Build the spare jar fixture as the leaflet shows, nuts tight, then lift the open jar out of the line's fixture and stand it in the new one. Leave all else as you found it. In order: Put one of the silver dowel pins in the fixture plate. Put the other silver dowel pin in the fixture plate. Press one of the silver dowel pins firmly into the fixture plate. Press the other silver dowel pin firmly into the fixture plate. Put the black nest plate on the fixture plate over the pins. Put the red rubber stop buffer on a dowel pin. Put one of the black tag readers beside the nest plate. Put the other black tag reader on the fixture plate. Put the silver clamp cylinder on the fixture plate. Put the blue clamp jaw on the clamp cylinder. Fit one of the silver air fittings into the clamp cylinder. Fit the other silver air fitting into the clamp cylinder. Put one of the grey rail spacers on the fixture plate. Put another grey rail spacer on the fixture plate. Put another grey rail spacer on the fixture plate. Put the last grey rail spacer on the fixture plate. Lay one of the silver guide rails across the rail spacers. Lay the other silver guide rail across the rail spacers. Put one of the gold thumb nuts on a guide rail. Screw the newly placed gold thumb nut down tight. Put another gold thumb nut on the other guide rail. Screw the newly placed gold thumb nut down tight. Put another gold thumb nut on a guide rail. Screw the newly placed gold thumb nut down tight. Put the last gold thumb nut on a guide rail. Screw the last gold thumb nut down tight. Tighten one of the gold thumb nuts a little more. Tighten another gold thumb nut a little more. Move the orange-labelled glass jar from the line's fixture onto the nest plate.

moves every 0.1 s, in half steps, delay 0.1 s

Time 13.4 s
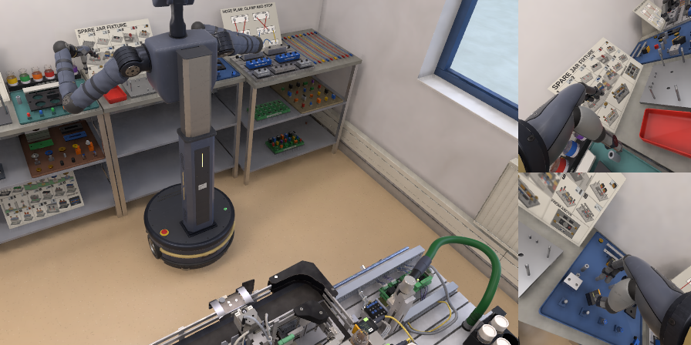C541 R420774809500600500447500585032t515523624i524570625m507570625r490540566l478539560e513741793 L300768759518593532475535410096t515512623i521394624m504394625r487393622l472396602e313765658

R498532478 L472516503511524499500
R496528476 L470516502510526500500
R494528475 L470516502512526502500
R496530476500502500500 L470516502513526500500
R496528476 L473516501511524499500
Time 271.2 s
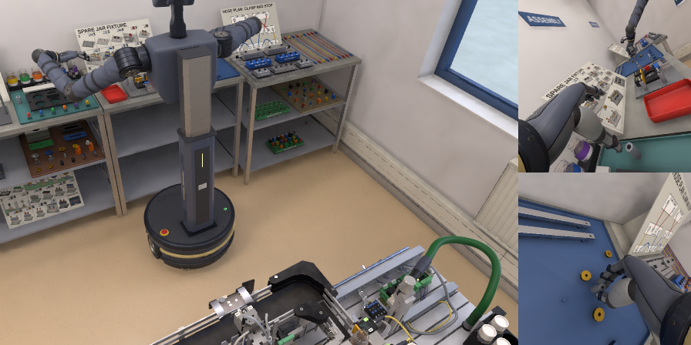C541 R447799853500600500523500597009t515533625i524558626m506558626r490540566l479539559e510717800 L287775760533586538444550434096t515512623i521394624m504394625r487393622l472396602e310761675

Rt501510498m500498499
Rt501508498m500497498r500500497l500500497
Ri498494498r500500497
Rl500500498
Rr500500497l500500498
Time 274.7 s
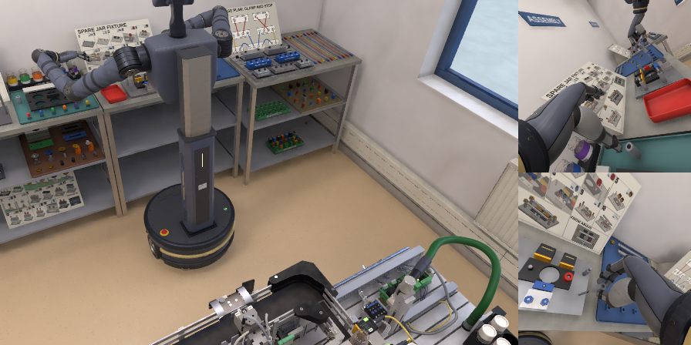C541 R390777788500600499471501596007t515535624i525558625m506558625r490542557l478541552e463710808 L287775760533586538444550434096t515512623i521394624m504394625r487393622l472396602e310760675

R498506496
hold
R500500500
hold
R500500500500500497500
R498502499502500494500
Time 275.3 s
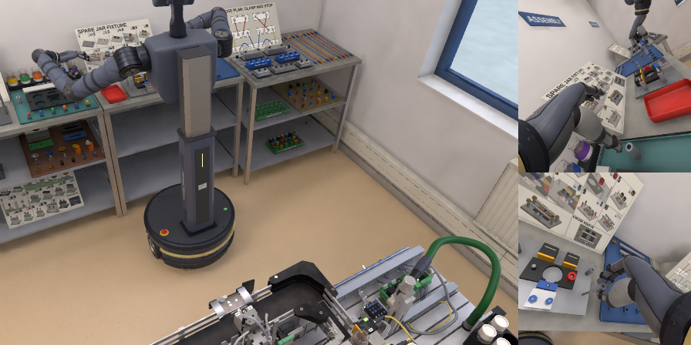C541 R390778787500600499471500596007t515535624i525558625m506558625r490542557l478541552e462711808 L287775760533586538444550434096t515512623i521394624m504394625r487393622l472396602e310760675

R497502497502500494500
R497502497501500496500
R498502499503500497500
R501504498501500498500
R501506498t503507498i498494498m500497498l501500500
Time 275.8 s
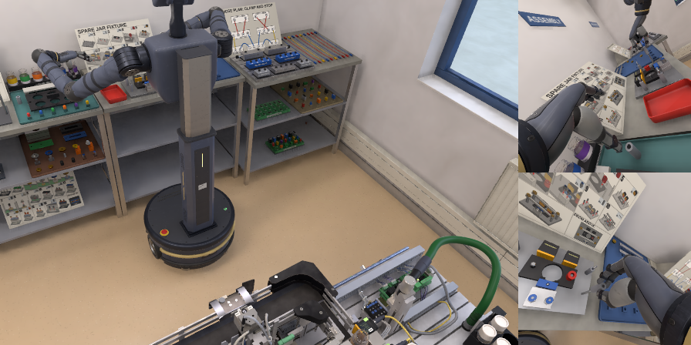C541 R389778787504600501472500596007t515535624i525558625m506558625r490542557l478541552e459711808 L287775760533586538444550434096t515512623i521394624m504394625r487393622l472396602e310760675

R501506498
R501506498
R501506498
R501506498
R501508498
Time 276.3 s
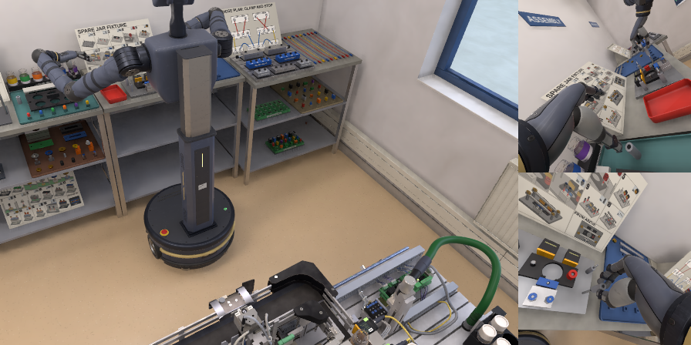C541 R390780787504600501472500596007t515535624i524558625m506557624r490542557l478541552e459712808 L287775760533586538444550434096t515512623i521394624m504394625r487393622l472396602e310760675

R502510501
R502510501m501499499
R500510500
R500512500
R500512500
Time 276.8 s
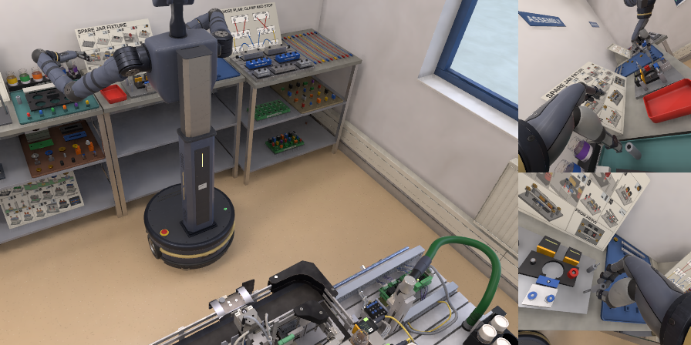C541 R390783787504600501472500596007t515535624i524558625m507558624r490542557l478541552e459714808 L287775760533586538444550434096t515512623i521394624m504394625r487393622l472396602e310760675

R502514501
R500498500t502509498i498493498m500497500
Rr500501499l500501499
Rt500509498
Rt500509497i499494498
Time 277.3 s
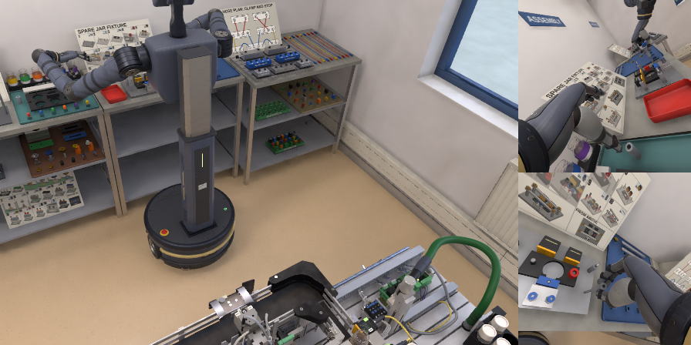C541 R389783787504600501472500596007t516535625i523557626m507557625r490543557l478542552e459714808 L287775760533586538444550434096t515512623i521394624m504394625r487393622l472396602e310760675

hold
R502500501
R502502501
R502504501
R500506500
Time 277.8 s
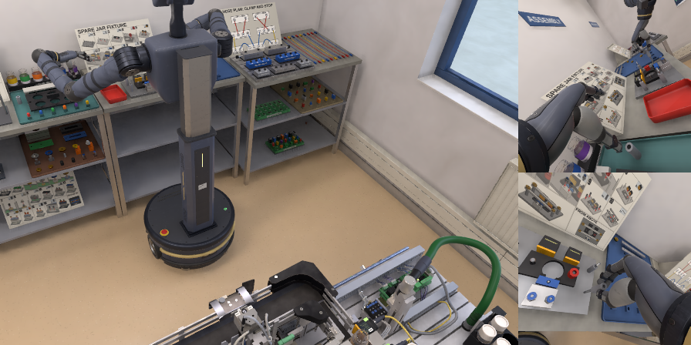C541 R390783787504600501472500596007t515535624i524557626m507557625r490543556l478542551e459714808 L287775760533586538444550434096t515512623i521394624m504394625r487393622l472396602e310760675

R500506500t501510497
R500510500
R502514501
R502500501
hold
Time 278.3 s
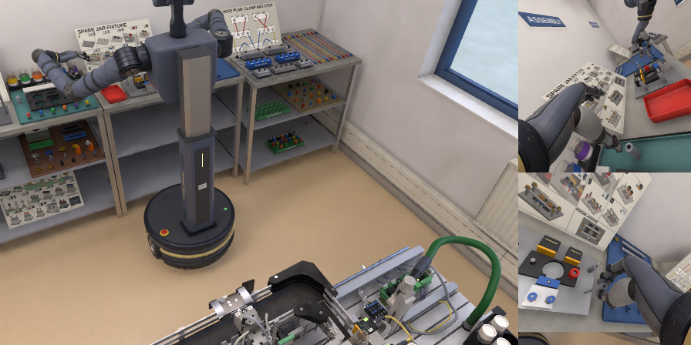C541 R390785787504600501472500596007t515535624i524557625m507558625r490543556l478542551e459715808 L287775760533586538444550434096t515512623i521394624m504394625r487393622l472396602e310760675

hold
hold
hold
hold
hold
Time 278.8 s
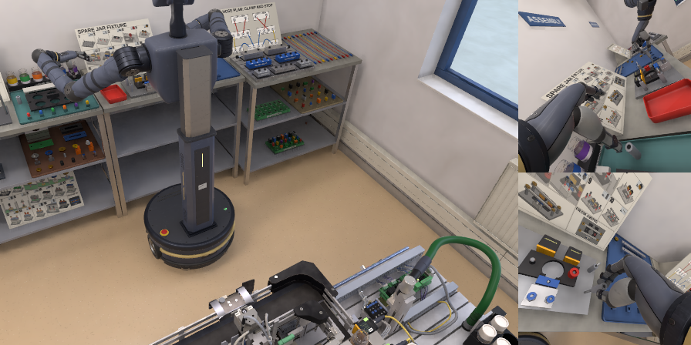C541 R390784787504600501472500596007t515535624i524557625m507558625r490543556l478542551e459714808 L287775760533586538444550434096t515512623i521394624m504394625r487393622l472396602e310760675

hold
R501502498
R501504498
R500504500
R500504500
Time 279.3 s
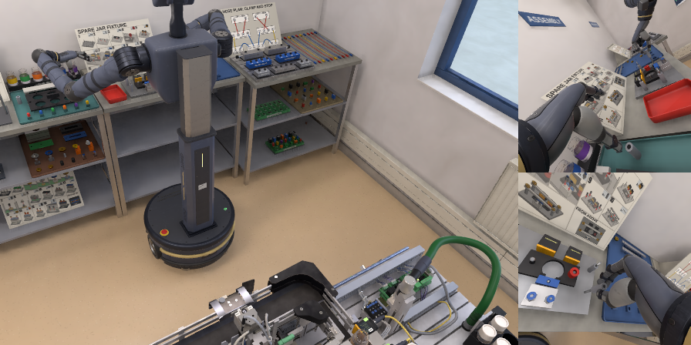C541 R390784787504600501472500596007t515535624i524557625m507558625r490543556l478542551e459715808 L287775760533586538444550434096t515512623i521394624m504394625r487393622l472396602e310760675

R500504500
R500504500
hold
R501502498m499496498
R501504498
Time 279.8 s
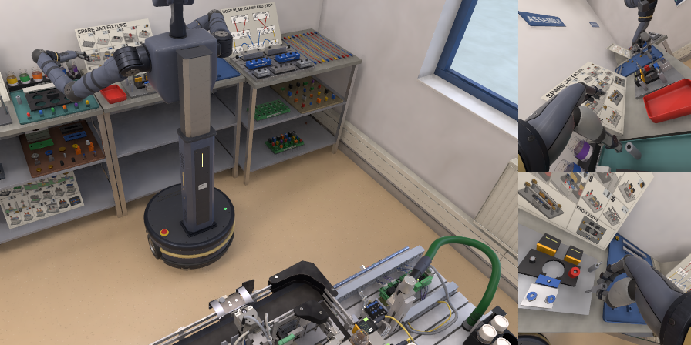C541 R390785787504600501472500596007t515535624i524557625m507558625r490543556l478542551e459715808 L287775760533586538444550434096t515512623i521394624m504394625r487393622l472396602e310760675

R502504501
R502504501
hold
R500504500
Rt501507498i499496498m500498499
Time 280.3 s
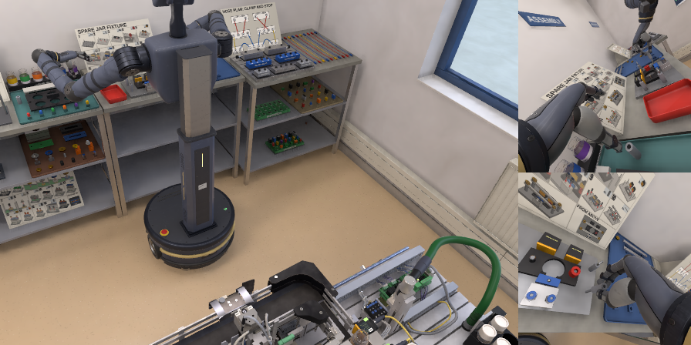C541 R390786787504600501472500596007t515535624i524557625m506557625r490543556l478542551e459716808 L287775760533586538444550434096t515512623i521394624m504394625r487393622l472396602e310760675

R500502500
R500502500r500500501l500499501
R500504500
R500504500
R500504500
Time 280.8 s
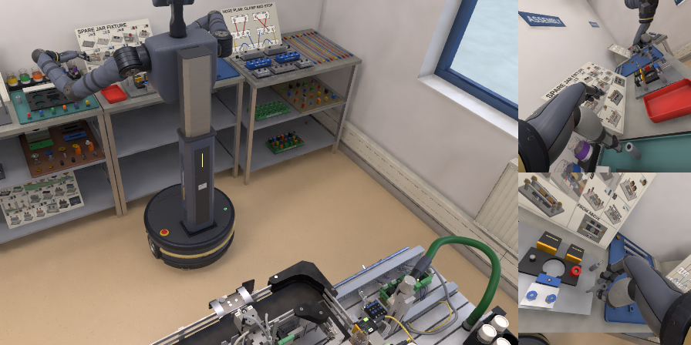C541 R390787787504600501472500596007t515535624i524557625m506558625r490543557l478541552e458716808 L287775760533586538444550434096t515512623i521394624m504394625r487393622l472396602e310760675

hold
R502502501
R502504501
R500504500
R500504500
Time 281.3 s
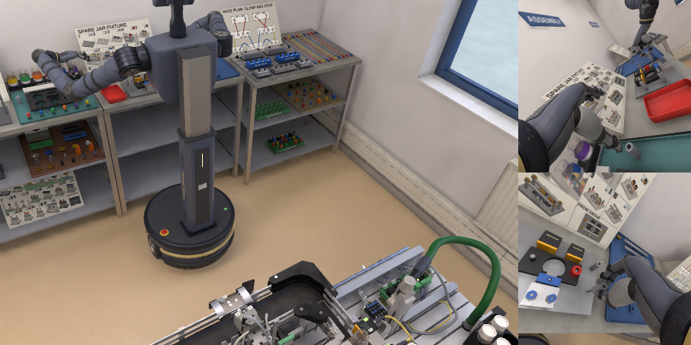C541 R390788787504600501472500596007t515535624i524557625m506558625r490543557l478541552e458717807 L287775760533586538444550434096t515512623i521394624m504394625r487393622l472396602e310760675

hold
R500504500
hold
R502504501
hold
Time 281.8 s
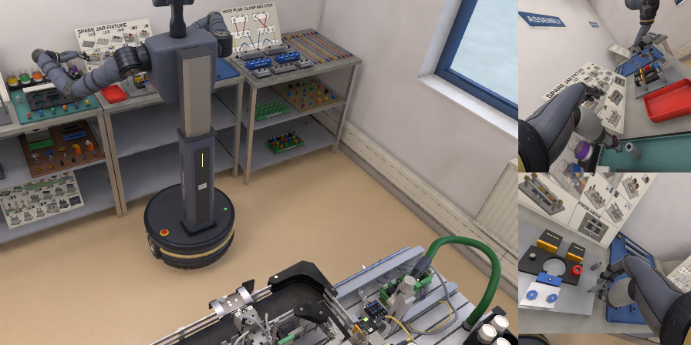C541 R390789787504600501472500596007t515535624i524557625m506558625r490543557l478541552e458717807 L287775760533586538444550434096t515512623i521394624m504394625r487393622l472396602e310760675

R500504500
R500504500
R502504501
hold
R500502500t500507498i499496499r500499500l501500500
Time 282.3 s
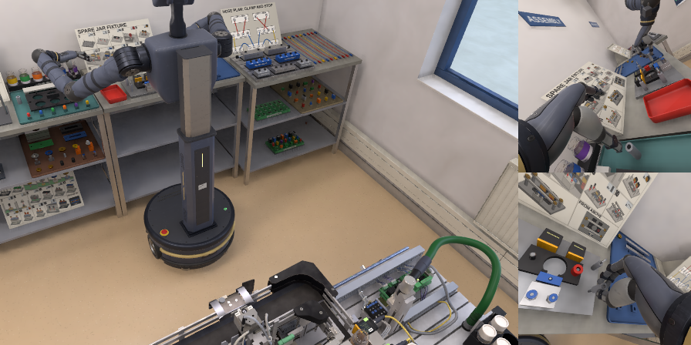C541 R390790787504600501472500596007t515535624i524557625m506557625r490543557l478541552e458718807 L287775760533586538444550434096t515512623i521394624m504394625r487393622l472396602e310760675

R500504500
R502504501
R502504501
hold
R500502500t500508498i499495499m500497499
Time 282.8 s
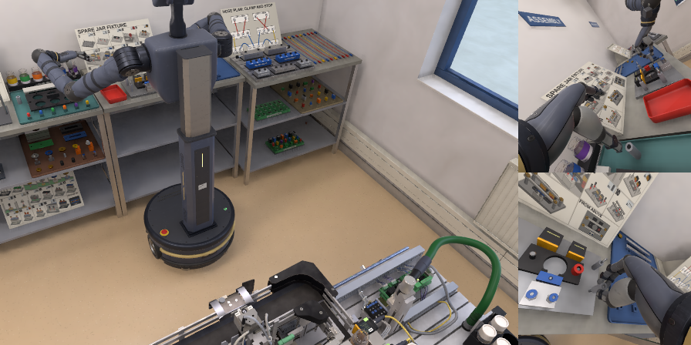C541 R390791787504600501472500596007t515535624i524557625m506558625r490542557l479541552e458718807 L287775760533586538444550434096t515512623i521394624m504394625r487393622l472396602e310760675

R500504500t500507498
hold
R502504501
hold
R502502501
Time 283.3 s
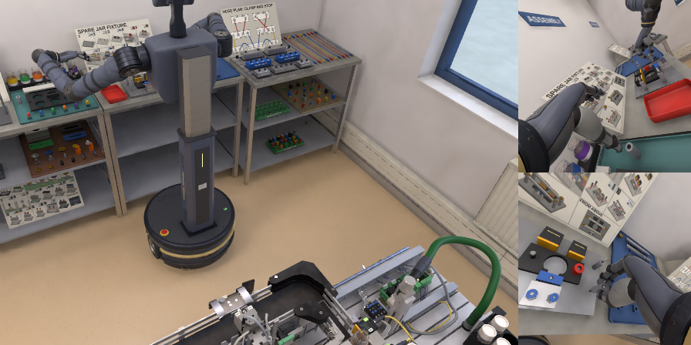C541 R390792787504600501472500596007t514535624i524557626m506557625r490542557l479541552e458719807 L287775760533586538444550434096t515512623i521394624m504394625r487393622l472396602e310760675

R500504500
hold
R503504500
hold
R500504500
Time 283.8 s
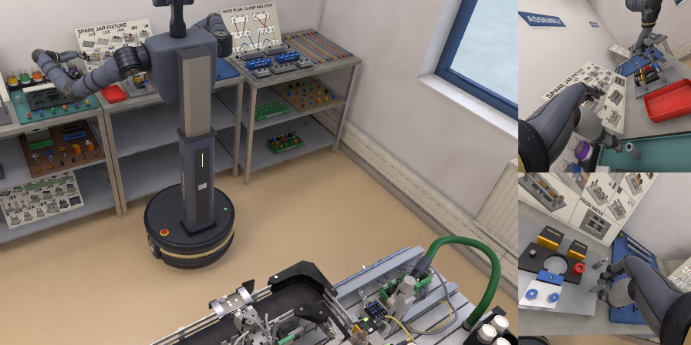C541 R390793787504600501472500596007t514535624i524557626m506557625r490542557l479541552e458719807 L287775760533586538444550434096t515512623i521394624m504394625r487393622l472396602e310760675

Rt501509497r499501499
R502504501t501508498
hold
R502502501
R500504500t501509497
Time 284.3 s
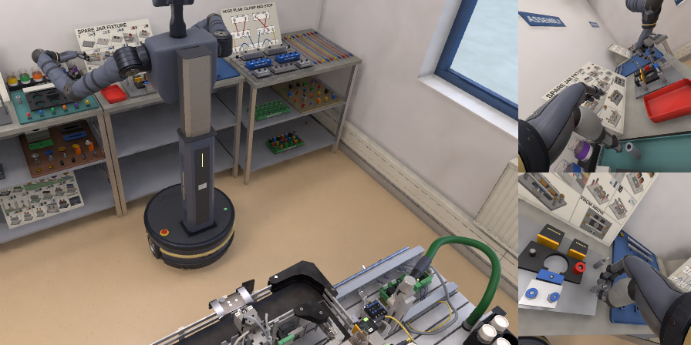C541 R390793787504600501472500596007t514535624i524557626m506557625r489543557l478541552e458720807 L287775760533586538444550434096t515512623i521394624m504394625r487393622l472396602e310760675

Rt501507498m500498499
R502504501
hold
R500502500r500500501
R500504500t501508498
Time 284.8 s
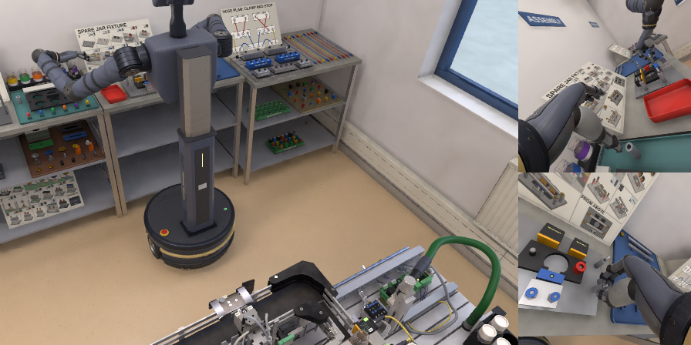C541 R390794787504600501472500596007t515535624i524557626m506557625r489543557l478541552e458720807 L287775760533586538444550434096t515512623i521394624m504394625r487393622l472396602e310760675

hold
R502502501t501507498
R502504501
hold
R500504500
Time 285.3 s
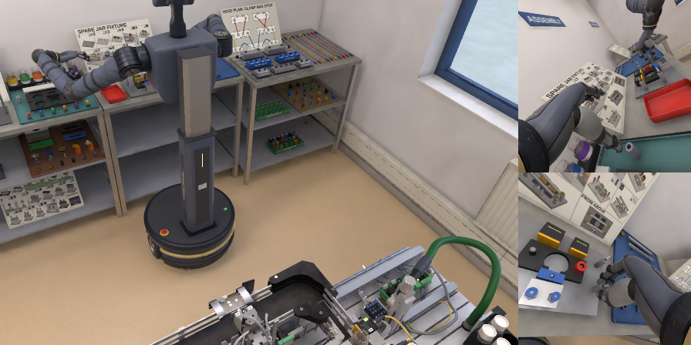C541 R390795787504600501472500596007t515535624i524557626m506557625r490543558l478541552e458721807 L287775760533586538444550434096t515512623i521394624m504394625r487393622l472396602e310760675

hold
R502504501
hold
R501502498
R500504500
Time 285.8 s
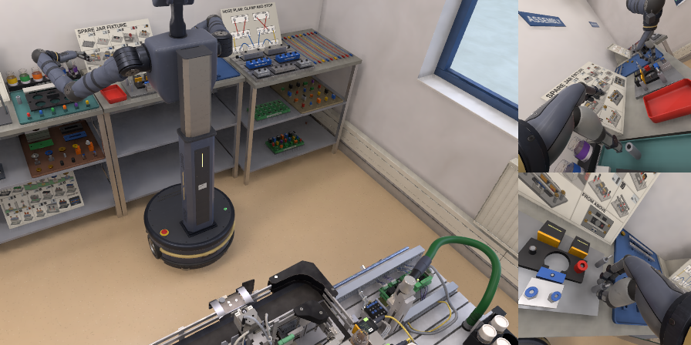C541 R390796787504600501472500596007t515535624i524557626m506557625r490543558l478541552e457721807 L287775760533586538444550434096t515512623i521394624m504394625r487393622l472396602e310760675

hold
R502504501
hold
R500504500
Rt501509498i499495498r500500499
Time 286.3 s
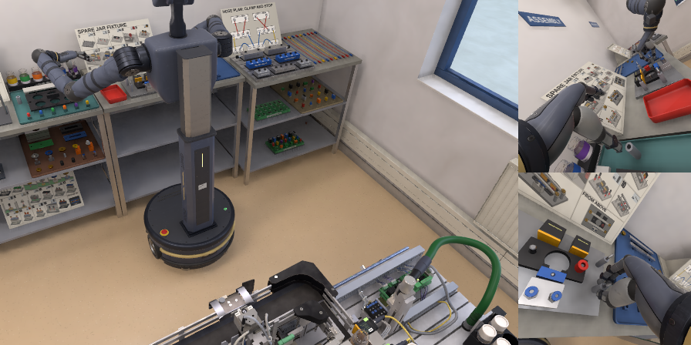C541 R389797787504600501472500596007t515535624i524556626m506557625r490543558l478541552e457722807 L287775760533586538444550434096t515512623i521394624m504394625r487393622l472396602e310760675

Rt501510497m500497499
Rt501511497i499495498l500501499
Rr500500499
R503500500
Rt501510497
R500498500
R499496502
R499498502
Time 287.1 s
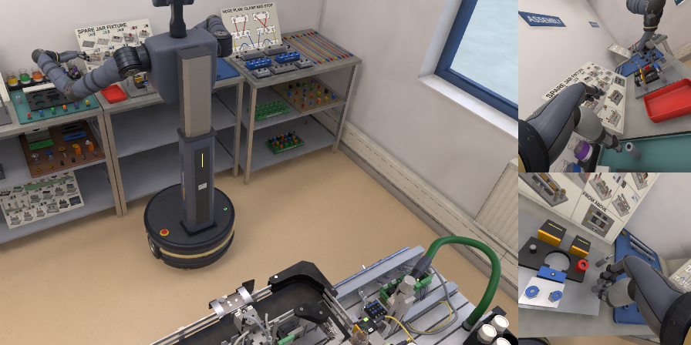C541 R390797787504600501472500596007t515535624i524557625m506557625r490543556l478542551e457722807 L287775760533586538444550434096t515512623i521394624m504394625r487393622l472396602e310760675

R500502500
R500504500
R500504500
R500504500
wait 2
R499500502
R497500503
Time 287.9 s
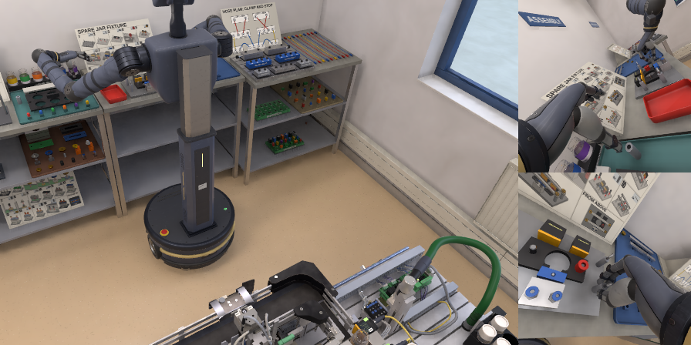C541 R389797787504600501472500596007t514535624i524557625m506557625r490543556l478542551e457722807 L287775760533586538444550434096t515512623i521394624m504394625r487393622l472396602e310760675

R499500504
R502498501
hold
hold
R500502500
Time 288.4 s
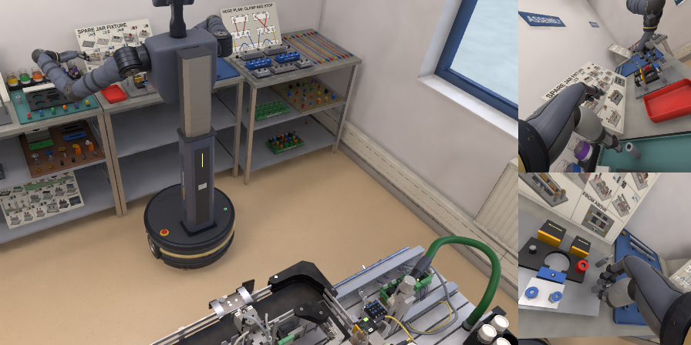C541 R389797787504600501472500596007t514535624i524556625m506557625r490543556l478542551e457722807 L287775760533586538444550434096t515512623i521394624m504394625r487393622l472396602e310760675

R500504500
R500504500
R502506501
R500504503
R503502503
R504500501t503511497
R503502500
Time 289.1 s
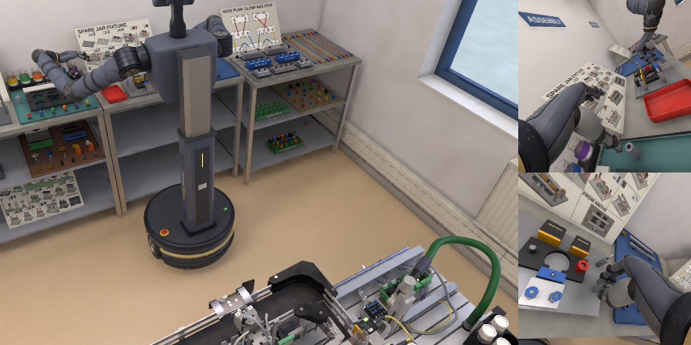C541 R390797787504600501471500596007t515535624i524556625m506557625r490543556l478542551e457722807 L287775760533586538444550434096t515512623i521394624m504394625r487393622l472396602e310760675

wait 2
R502504501
hold
R503502500
hold
Rt501510497i498493498
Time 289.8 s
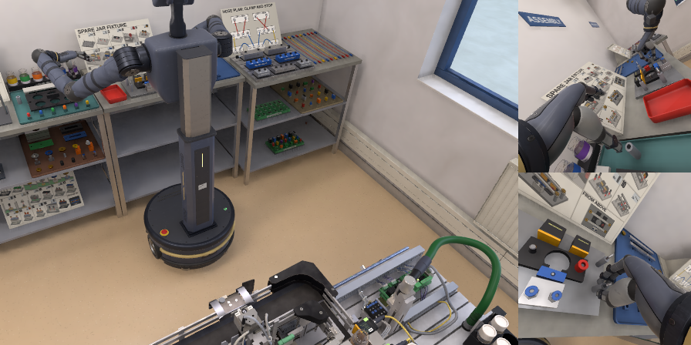C541 R390797787504600501472500596006t515536624i524557625m506557625r490543556l478542551e457722807 L287775760533586538444550434096t515512623i521394624m504394625r487393622l472396602e310760675

hold
R500504500
hold
R503502500
R503500497
R500500497
R498500499
R500498500
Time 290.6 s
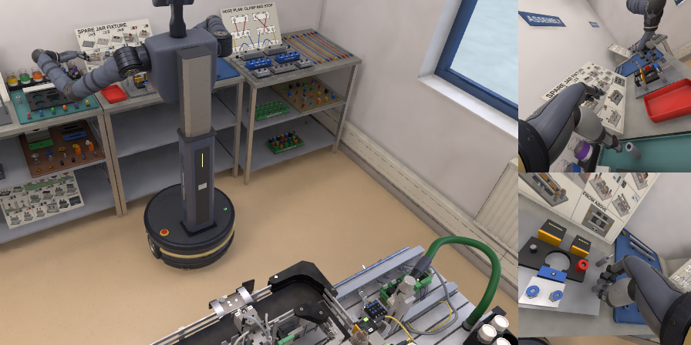C541 R390797787504600501472500596007t515536624i524557626m506557625r490543556l478542551e457722807 L287775760533586538444550434096t515512623i521394624m504394625r487393622l472396602e310760675

hold
R501500498
R501502498
R500504500
R500504500
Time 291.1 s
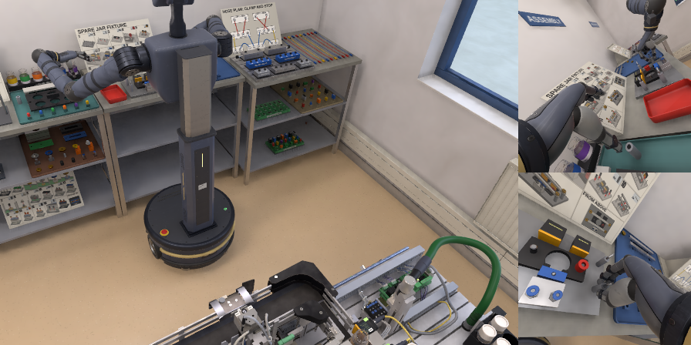C541 R390797787504600501472500596006t515536624i524557626m506557625r490543556l478542551e457722807 L287775760533586538444550434096t515512623i521394624m504394625r487393622l472396602e310760675

R501504498
R500504500
R496502502
R497500503
R503502500
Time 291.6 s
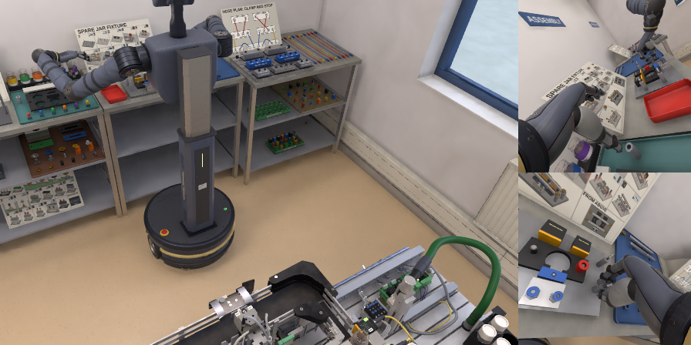C541 R389797787504600501472500596006t515535624i524556626m506557625r490543556l478542551e457722807 L287775760533586538444550434096t515512623i521394624m504394625r487393622l472396602e310760675

hold
hold
R500504500
hold
R500502503
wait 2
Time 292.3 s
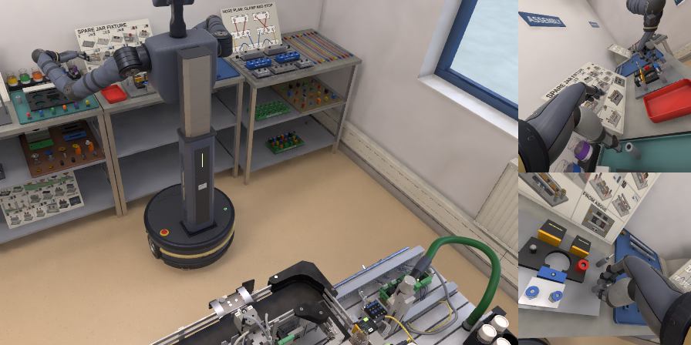C541 R389797787504600501472500596006t515535624i524556626m506557625r490543556l478542551e457722807 L287775760533586538444550434096t515512623i521394624m504394625r487393622l472396602e310760675

hold
R500502500
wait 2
R502500504
R503498505
hold
R503498503
R502496501
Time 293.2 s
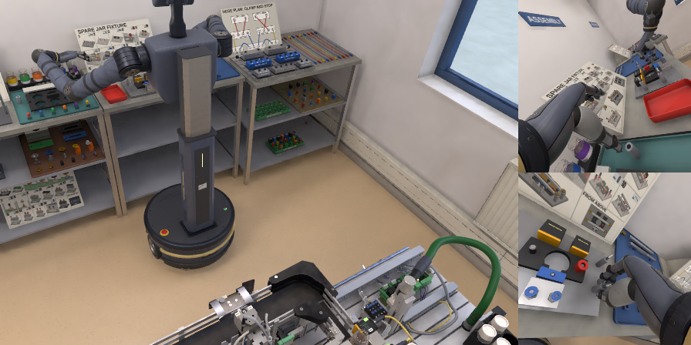C541 R390797787504600501471500596007t515535625i524556626m506557625r490543556l478542551e458722807 L287775760533586538444550434096t515512623i521394624m504394625r487393622l472396602e310760675

R502498501
R502502501
R502504501
R500504500
R500504500
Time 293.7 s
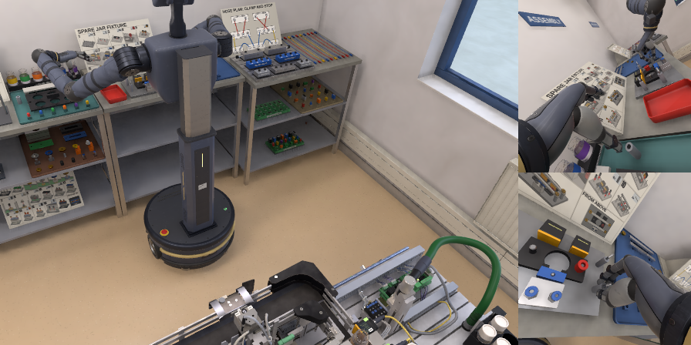C541 R390797787504600501472500596007t515535625i524556626m506557625r490543556l478542551e457722807 L287775760533586538444550434096t515512623i521394624m504394625r487393622l472396602e310760675

R502504501
R503504503
R503502500
R500500500t500510497
hold
R500502500
R500504500
